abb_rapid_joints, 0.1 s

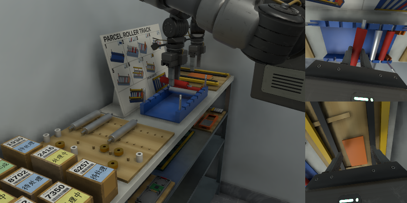R joints 102 18 -127 57 -68 27 114, 662 -292 880, -1 0 -100, 29 -96 0, 84. L joints 109 10 -111 103 -69 15 9, 489 76 922, 0 0 -100, 11 -99 0, 24. Torso joints 680. Camera -162 825 1247, 66 -64 -38, -70 -72 0
T_ROB_R: MoveAbsJ [101.9,18.0,-126.6,57.0,-67.9,27.1,113.7], vmax, fine, tool0;
T_ROB_R: g_MoveTo 84.1;
T_ROB_L: MoveAbsJ [109.1,9.7,-110.7,103.4,-69.0,14.6,9.3], vmax, fine, tool0;
T_ROB_L: g_MoveTo 24.0;
Set_torso [679.9];

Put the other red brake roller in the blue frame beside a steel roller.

T_ROB_R: MoveAbsJ [101.9,18.0,-126.5,57.1,-68.0,27.1,113.9], vmax, fine, tool0;
T_ROB_L: MoveAbsJ [105.6,5.2,-110.4,99.5,-68.9,12.5,19.7], vmax, fine, tool0;
T_ROB_L: g_MoveTo 14.0;
